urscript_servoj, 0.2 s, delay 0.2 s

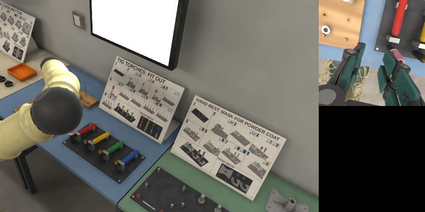R joints 146 43 42 126 -60 -68 65, 567 -188 172, 0 0 -100, -8 -100 0, 34. Torso joints 558. Base. Camera 21 -1010 1026, 66 39 -64, 57 -81 10
servoj([2.5515, 0.7580, 0.7380, 2.2040, -1.0444, -1.1820, 1.1267])
rq_move(177)
set_torso([0.558])
set_base([0.000, 0.000, 0.0000])

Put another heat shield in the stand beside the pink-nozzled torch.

servoj([2.4937, 0.5731, 0.7839, 2.1737, -0.9893, -1.0713, 1.3885])
set_torso([0.556])
set_base([0.000, 0.000, -0.0002])
